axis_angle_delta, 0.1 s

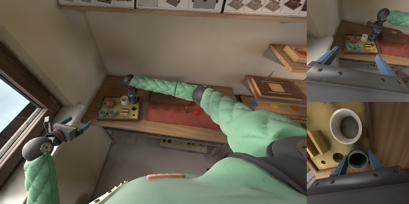R 805 -1 66, 0 0 -100, 97 -23 0, 57. L 532 297 286, 78 -37 -50, -43 -90 0, 110. Base. Head -13 52. Camera 134 -15 869, 59 -14 -79, -22 -97 0

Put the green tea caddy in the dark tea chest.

right position: 0.0 -0.1 -0.5; gripper: 5.2
left position: 0.0 0.0 0.0
head: 0.1 0.0
